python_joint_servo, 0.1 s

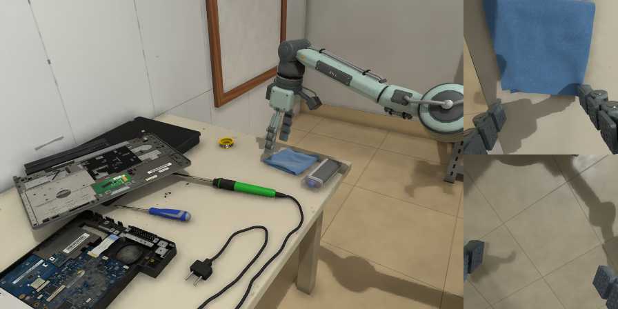R joints 99 5 -85 75 -82 98 -108, 548 90 189, 0 0 -100, 0 100 0, 116. L joints 60 48 -15 39 31 -95 20, 596 679 40, 6 14 -99, -76 65 4, 84. Torso joints 18. Camera -154 906 465, 85 -12 -50, -17 -98 -5
right.servo_j([1.734, 0.081, -1.484, 1.315, -1.437, 1.708, -1.892])
right.gripper.move(0.116)
left.servo_j([1.050, 0.843, -0.258, 0.684, 0.546, -1.664, 0.344])
left.gripper.move(0.084)
torso.move(0.018)

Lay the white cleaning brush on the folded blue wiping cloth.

left.servo_j([1.060, 0.816, -0.246, 0.701, 0.493, -1.702, 0.578])
left.gripper.move(0.075)
